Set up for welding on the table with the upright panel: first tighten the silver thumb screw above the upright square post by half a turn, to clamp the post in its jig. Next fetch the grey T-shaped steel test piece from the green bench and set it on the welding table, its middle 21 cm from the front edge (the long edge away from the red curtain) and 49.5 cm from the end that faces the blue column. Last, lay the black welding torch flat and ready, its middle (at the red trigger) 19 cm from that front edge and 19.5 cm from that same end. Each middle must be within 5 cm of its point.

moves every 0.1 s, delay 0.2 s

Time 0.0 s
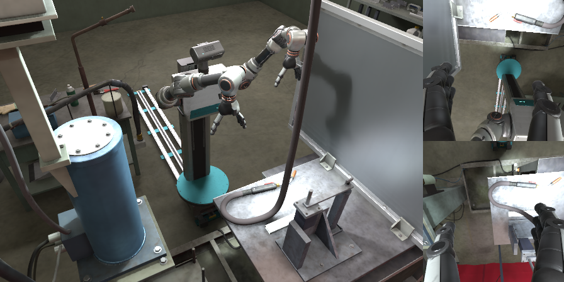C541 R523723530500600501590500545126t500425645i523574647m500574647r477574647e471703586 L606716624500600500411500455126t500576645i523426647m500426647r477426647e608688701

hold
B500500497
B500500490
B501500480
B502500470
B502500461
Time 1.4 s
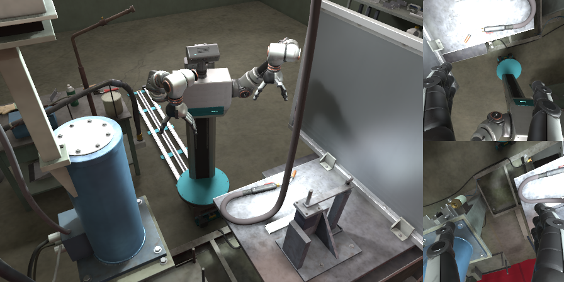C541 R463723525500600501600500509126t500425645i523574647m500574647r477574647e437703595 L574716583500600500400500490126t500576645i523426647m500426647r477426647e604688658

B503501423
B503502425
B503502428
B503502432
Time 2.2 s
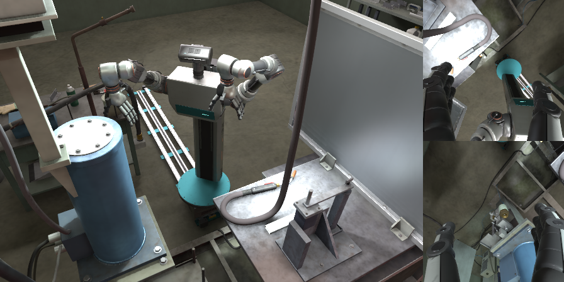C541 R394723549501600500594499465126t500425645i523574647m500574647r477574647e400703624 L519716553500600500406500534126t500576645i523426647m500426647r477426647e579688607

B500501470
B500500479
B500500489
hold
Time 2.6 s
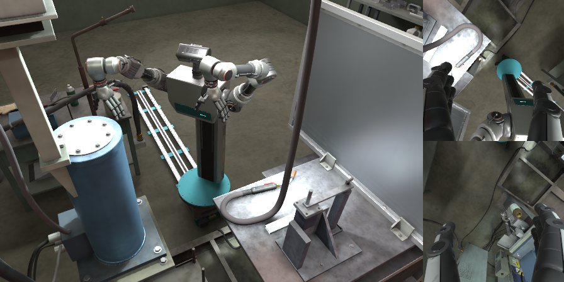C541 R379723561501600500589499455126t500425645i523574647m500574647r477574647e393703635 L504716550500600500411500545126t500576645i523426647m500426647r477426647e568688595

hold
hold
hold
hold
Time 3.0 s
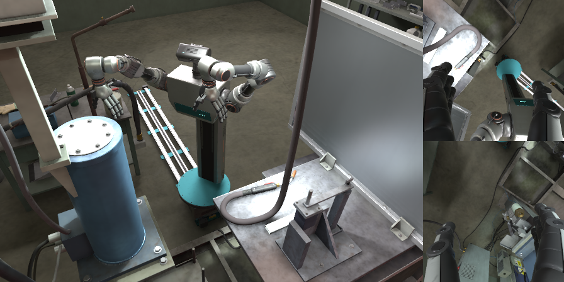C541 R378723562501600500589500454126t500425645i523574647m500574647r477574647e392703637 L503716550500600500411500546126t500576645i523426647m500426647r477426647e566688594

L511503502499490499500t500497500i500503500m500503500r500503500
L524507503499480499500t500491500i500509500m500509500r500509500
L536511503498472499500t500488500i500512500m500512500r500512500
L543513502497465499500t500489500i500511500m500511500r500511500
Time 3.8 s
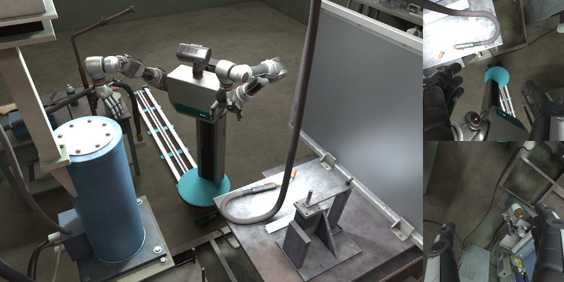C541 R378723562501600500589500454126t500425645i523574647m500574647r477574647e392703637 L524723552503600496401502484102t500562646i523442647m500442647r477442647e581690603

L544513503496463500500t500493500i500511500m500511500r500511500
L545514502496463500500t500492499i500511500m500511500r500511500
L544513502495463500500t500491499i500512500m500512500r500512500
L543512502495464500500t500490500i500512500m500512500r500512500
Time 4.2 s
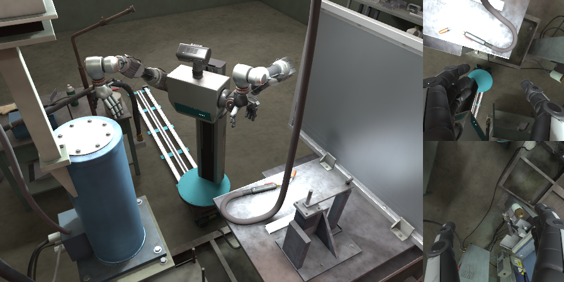C541 R378723562501600500589500454126t500425645i523574647m500574647r477574647e392703637 L541728553505600492422499438085t500556646i523454647m500454647r477454647e595694613

L543512502495464501500t500490500i500512500m500512500r500512500
L544512503494463502500t500490500i500505500m500505500r500505500
L544512503494463502500t500490500i500505500m500505500r500505500
L544512503494463502500t500489500
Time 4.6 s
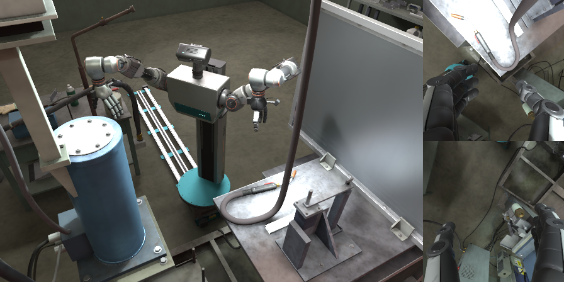C541 R378723562501600500589500454126t500425645i523574647m500574647r477574647e392703637 L563735554509599488475491404059t500545645i523469647m500469647r477469647e605700624

L545512504494463502500t500488500
L545513504494464503500t500492499i500505499m500505499r500505499
L544512503493464503500t500498500i500501500m500501500r500501500
L544511503492464503500t500497499i500501499m500501499r500501499e512516518
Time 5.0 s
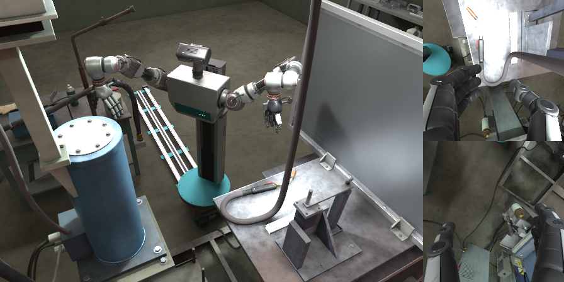C541 R378723562501600500589500454126t500425645i523574647m500574647r477574647e392703637 L583740556512598485532482407044t500533645i523472647m500472647r477472647e611704635

L543512501492464504500t500498500i500498500m500498500r500498500
L542513497492464505500
L539510494492464505500e509513505
L536508491492464505500e510515499
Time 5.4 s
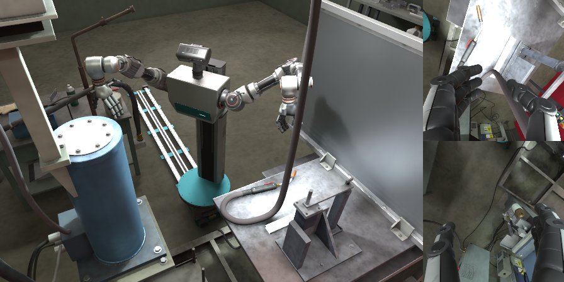C541 R378723562501600500589500454126t500425645i523574647m500574647r477574647e393704637 L602746556515597481577477441040t500530645i523473646m500473646r477473646e616710644

L533507487491464505500
L530506484491464505500
L527505481491465506500
L524504477490465506500e500500486
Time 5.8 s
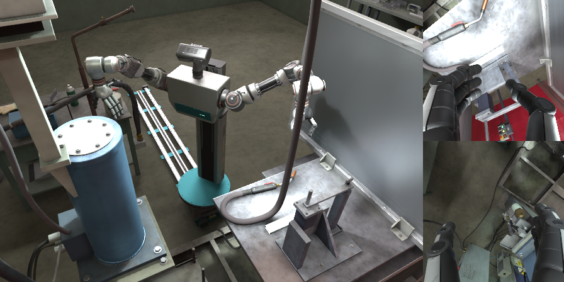C541 R378723562501600500589500454126t500425645i523574647m500574647r477574647e392703637 L619750551518596477598480495040t500530645i523472646m500472646r477472646e618715645

L522503473489465506500
L522501469489466507500
L520499465489466508500
L518499461488465508500
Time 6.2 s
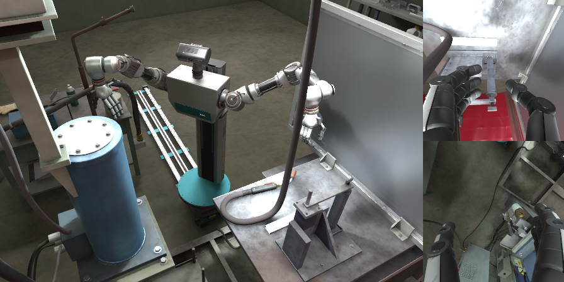C541 R378723562501600500589500454126t500425645i523574647m500574647r477574647e392703637 L631751541522594474587494549040t500530645i523472646m500472646r477472646e618714639

L518499461488466508500
L518499462487466508500e490497468
L518499464487466509500
L518498465487467509500
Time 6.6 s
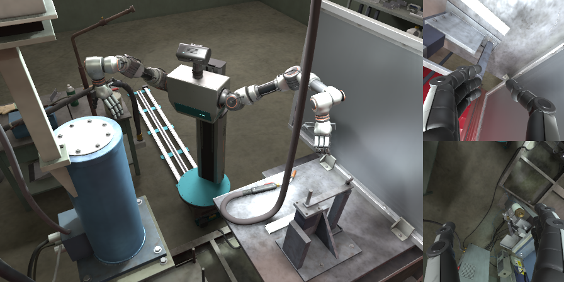C541 R378723562501600500589500454126t500425645i523574647m500574647r477574647e392703637 L640751524524592470549515586040t500530645i523472646m500472646r477472646e616713625

L518498463486467509500
L517499463486468509500
L514500469489473508500
L510500475491479507500e482499472
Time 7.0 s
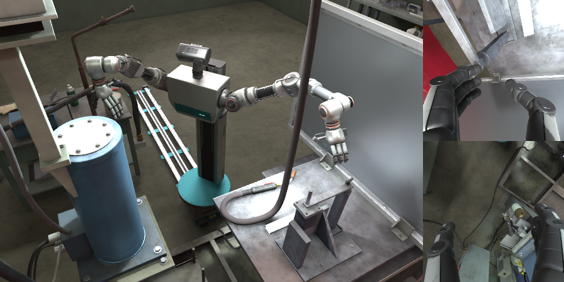C541 R378723562500600500589500454126t500425645i523574647m500574647r477574647e393703637 L649750509528590466497536593040t500530645i523472646m500472646r477472646e611714610

L507499481492484505500e478490479
L504497487494489503500e481489485
L502497493496495501500
L501499497498499500500
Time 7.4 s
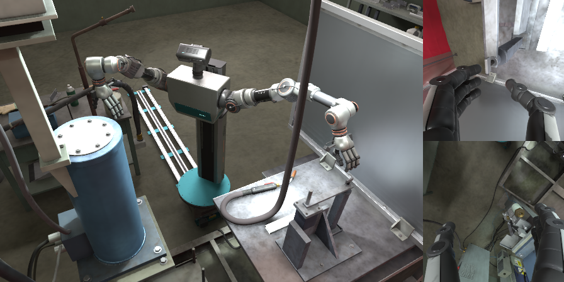C541 R378723562501600501589500454126t500425645i523574647m500574647r477574647e393704637 L654750500530589464465545582040t500530645i523472646m500472646r477472646e603714596

hold
hold
L502507496
L505515492
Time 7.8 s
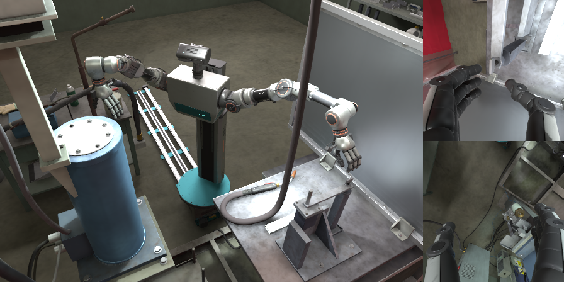C541 R378723562501600500589500454126t500425645i523574647m500574647r477574647e393703637 L655750499530588463463547580040t500530645i523472646m500472646r477472646e601713594

L510523489
L512527487
L510524489
L507516492500500500500
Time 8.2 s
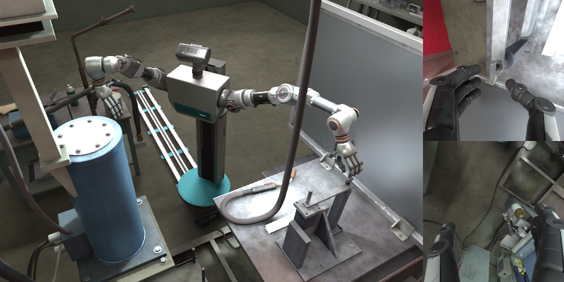C541 R377723562501600500589500454126t500425645i523574647m500574647r477574647e393703637 L658757495530588463463547580040t500530645i523472646m500472646r477472646e602718591

L504507496
hold
hold
hold
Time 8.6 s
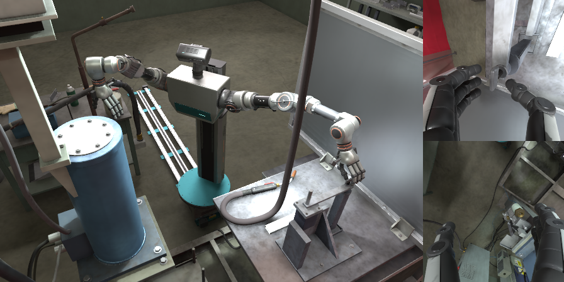C541 R378723562501600501589500454126t500425645i523574647m500574647r477574647e393703637 L661763492530588463463546580040t500530645i523472646m500472646r477472646e602726586

Lt500497500i500503500m500503500r500503500
Lt500495500i500505500m500505500r500505500
hold
Lt500495500i500505500m500505500r500505500
Lt500495500i500505500m500505500r500505500
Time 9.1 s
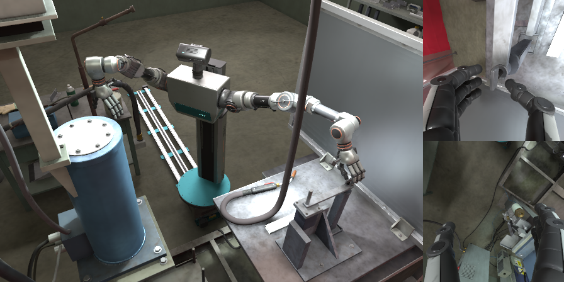C541 R378723562501600501589500454126t500425645i523574647m500574647r477574647e393703637 L661763492530588463463546580036t500528645i523474646m500474646r477474646e602725586

Lt500495500i500505500m500505500r500505500
Lt500495500i500505500m500505500r500505500
Lt500495500i500505500m500505500r500505500
Lt500495500i500505500m500505500r500505500
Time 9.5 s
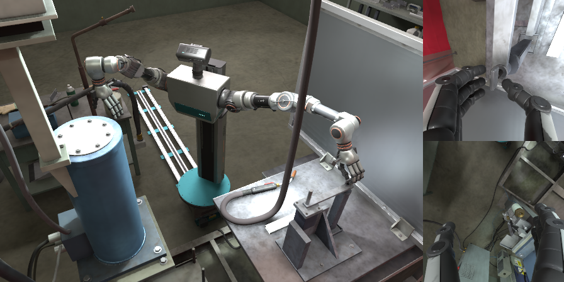C541 R378723562501600500589500454126t500425645i523574647m500574647r477574647e393703637 L661763492530588463463546580025t500522645i523480646m500480646r477480646e602725586

Lt500495500i500505500m500505500r500505500
Lt500495500i500505500m500505500r500505500
Lt500495500i500505500m500505500r500505500
Lt500495500i500505500m500505500r500505500
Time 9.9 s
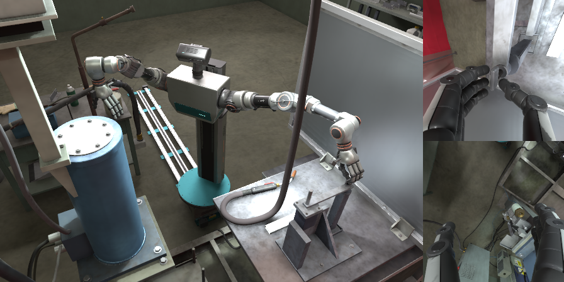C541 R378723562501600501589500454126t500425645i523574647m500574647r477574647e393703637 L661763492530588463463546580014t500517645i523485646m500485646r477485646e602725586

Lt500501500i500505500m500505500r500505500
Lt500501500i500501500m500500499r500505500
Lm500500499r500505500
Lt500493498i500503499m500503499r500501499
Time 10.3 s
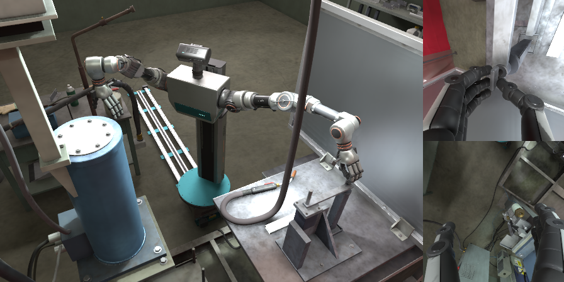C541 R378723562501600500589500454126t500425645i523574647m500574647r477574647e393703637 L661763492530588463463546580007t500514645i523490647m500489647r477491647e602725586

Lt500488496i500505498m500506498r500502498
Lt500485494i500508497m500508497r500503497
L500500500500501499500m500508497
L500499498503508496500m500509497
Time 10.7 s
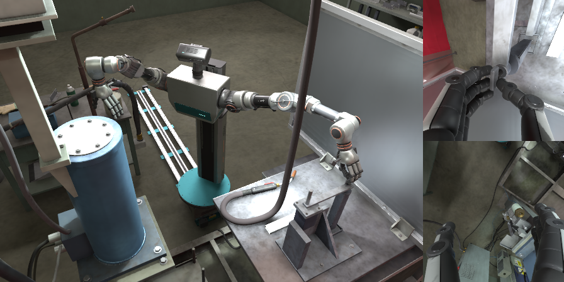C541 R378723562501600501589500454126t500425645i523574647m500574647r477574647e393703637 L661763492530588463463546580006t500513645i523490647m500489647r477495646e602725586

L501499496506517493500t500489495i500508497r500501500
L501499495508527489500
L500499495511535486500
L499499495512538485500
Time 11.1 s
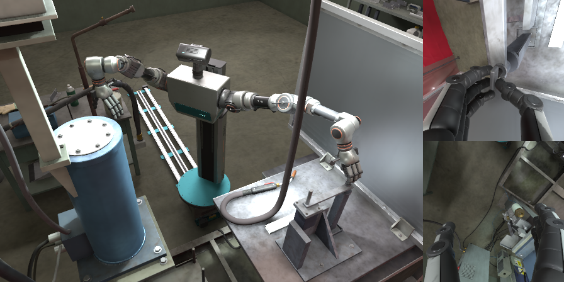C541 R378723562501600501589500454126t500425645i523574647m500574647r477574647e393704637 L661763491530588464482543589004t500511644i523491647m500490647r477497644e602727584

L498500495512538485500
L497501495512539485500
L496501495513539485500
L495501496513538484500
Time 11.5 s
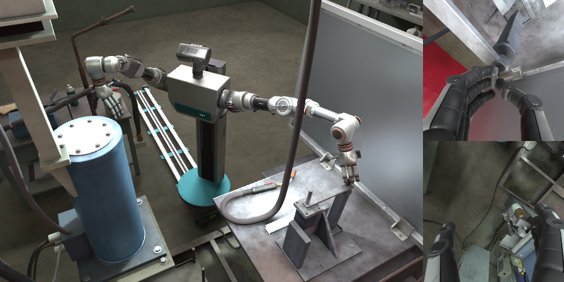C541 R378723562501600500589500454126t500425645i523574647m500574647r477574647e393703637 L661762490531588464534526591003t500511644i523492647m500490647r477498644e601730582

L494501497513538484500
L494501498513539485500
L495501498513539485500
L494502498513538484500
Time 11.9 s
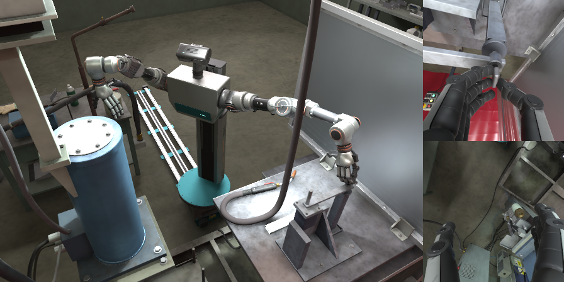C541 R378723562501600501589500454126t500425645i523574647m500574647r477574647e393703637 L659762488531588464585491551004t500513645i523492646m500492646r477498644e600730581

L494502499513538484500t500487494i500506498m500505498
L494502500513538484500
L494503500514538484500
L495503500514538483500
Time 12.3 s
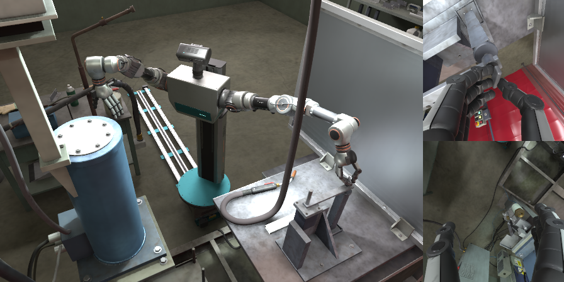C541 R378722562501600500589500454126t500425645i523574647m500574647r477574647e393703637 L656762488529588463594466493004t500514645i523492647m500492646r477498644e601728582

L495503500513537483500
L495504500512535484500m500503499
L496504500510531486500
L497504500508527488500
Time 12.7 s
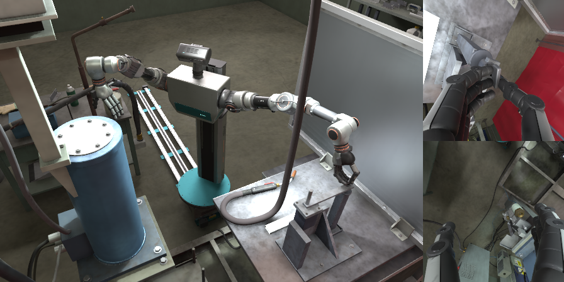C541 R378723562501600501589500454126t500425645i523574647m500574647r477574647e393703637 L655763489529589464564454438005t500516646i523491647m500492646r477498644e601726584

L498504500507522490500
L498503500505518492500
L498503500504514494500t500484493i500508496m500501500
L499503500503511495500
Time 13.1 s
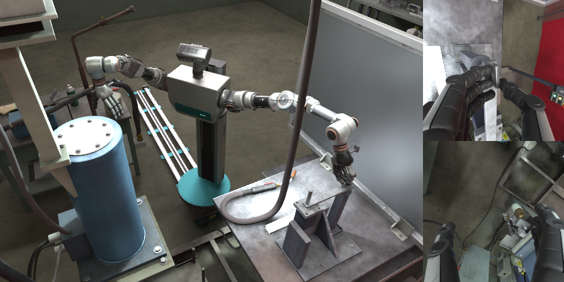C541 R378723562501600501589500454126t500425645i523574647m500574647r477574647e393703637 L654764490530589465530456415006t500516646i523490647m500493645r477498644e602725585

L499502500502509496500
L499502500501506498500
L499502500500503499500t500483493i500512496
hold
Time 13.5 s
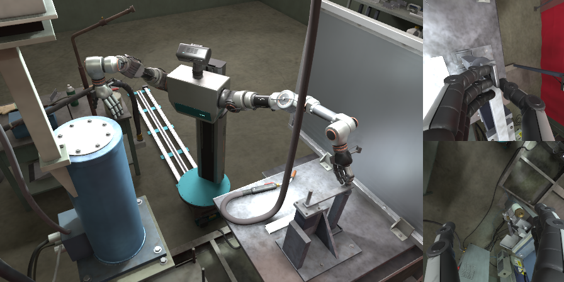C541 R378723562501600500589500454126t500425645i523574647m500574647r477574647e393703637 L654764490530588464515458410006t500516646i523487647m500492646r477498644e602725586

hold
L500500500500500500500
hold
hold
